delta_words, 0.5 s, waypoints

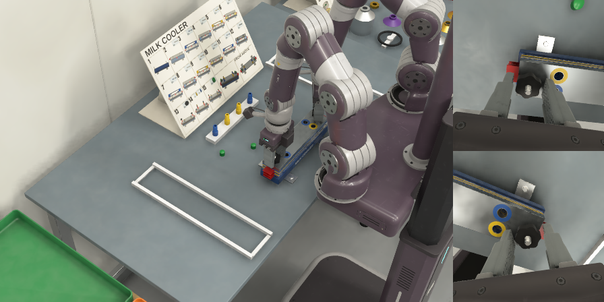R 275 1358 1426, 0 100 0, 7 0 100, 43. L 137 1360 1241, 0 100 0, 64 0 77, 43. Base. Camera 1445, 0 73 68, 100 0 0

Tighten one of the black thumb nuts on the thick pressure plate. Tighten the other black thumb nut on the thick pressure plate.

R down 2 near 1 ccw 58 open 1 L right 0 ccw 58 open 1 B500500500
